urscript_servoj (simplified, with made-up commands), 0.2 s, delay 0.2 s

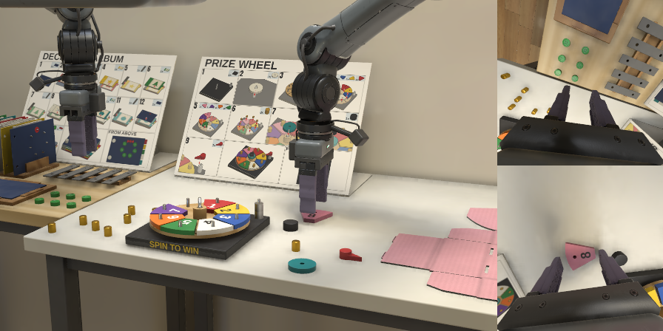R joints 74 28 -112 90 -60 -14 59, 436 -155 34, 0 0 -100, -100 -4 0, 68. L joints 88 59 -120 113 -61 -13 60, 380 321 109, 0 0 -100, 99 17 0, 38. Torso joints 596. Base. Camera -765 -542 421, 89 39 -24, 40 -92 -1
right: servoj([1.2932, 0.4950, -1.9560, 1.5766, -1.0499, -0.2431, 1.0271])
right: rq_move(71)
left: servoj([1.5330, 1.0329, -2.0926, 1.9695, -1.0588, -0.2252, 1.0539])
left: rq_move(151)
set_torso([0.596])
set_base([0.000, 0.000, 0.0000])

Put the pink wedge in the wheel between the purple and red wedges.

right: servoj([1.2584, 0.4772, -1.9685, 1.5299, -1.0150, -0.2517, 0.9884])
